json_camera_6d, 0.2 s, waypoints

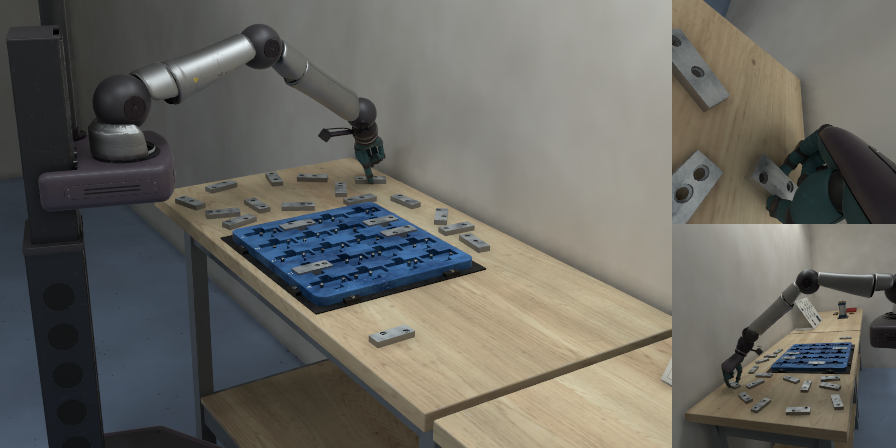R 90 -124 2494, 25 89 37, -8 -36 93, 11, tips 16 29 124, 15 67 125, 6 43 69, -10 40 63, -18 34 62. Base. Camera 810, 0 -93 -37
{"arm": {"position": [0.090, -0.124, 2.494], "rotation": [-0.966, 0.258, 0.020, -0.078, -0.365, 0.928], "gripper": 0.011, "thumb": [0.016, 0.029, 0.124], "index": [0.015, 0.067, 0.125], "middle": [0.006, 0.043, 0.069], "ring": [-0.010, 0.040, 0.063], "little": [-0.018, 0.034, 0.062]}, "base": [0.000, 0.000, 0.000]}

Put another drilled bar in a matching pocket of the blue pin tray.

{"arm": {"position": [0.085, -0.145, 2.474], "rotation": [-0.969, 0.236, 0.075, -0.017, -0.364, 0.931], "gripper": 0.000, "thumb": [0.021, 0.069, 0.104], "index": [0.023, 0.024, 0.102], "middle": [0.006, 0.043, 0.070], "ring": [-0.010, 0.040, 0.062], "little": [-0.017, 0.034, 0.062]}, "base": [0.000, 0.000, 0.000]}
